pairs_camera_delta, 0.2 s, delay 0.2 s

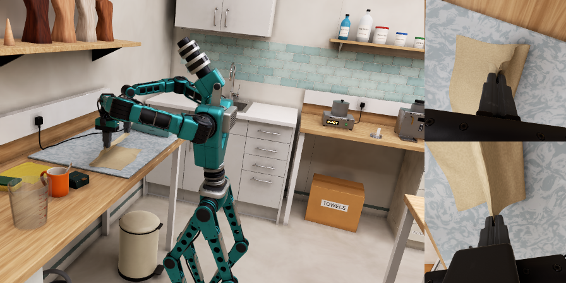R -451 -60 1929, -10 95 31, -98 -14 10, 2. L -487 14 1685, -10 95 31, -99 -14 10, 2. Camera 677, 10 -95 -30

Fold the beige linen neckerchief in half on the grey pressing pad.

R: position x=+5 y=+19 z=+0 rotation rx=+0.0 ry=+0.5 rz=+0.2 grip=+1 | L: position x=+2 y=+20 z=+0 rotation rx=-0.1 ry=+0.9 rz=+0.3 grip=-1
